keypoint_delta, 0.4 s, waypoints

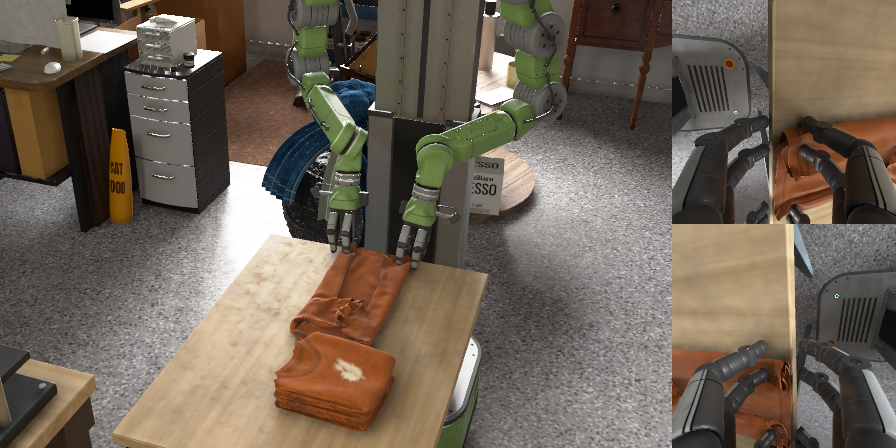R 29 1015 1639, -3 96 -29, 34 28 90, 32, tips 18 -25 146, 18 24 146, -18 23 146, -18 -26 146. L 180 1017 1583, -19 95 -23, -29 -28 -92, 35, tips 19 26 146, 18 -24 146, -18 -24 146, -18 25 146. Base. Camera 1024, 0 50 86, 100 -1 0

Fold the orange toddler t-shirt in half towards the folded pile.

R501500505503502509497497492t500504500i500495501m500494501r500506501 L501499504511509532491490469t500483495i500523492m500524492r500476492 B500500500
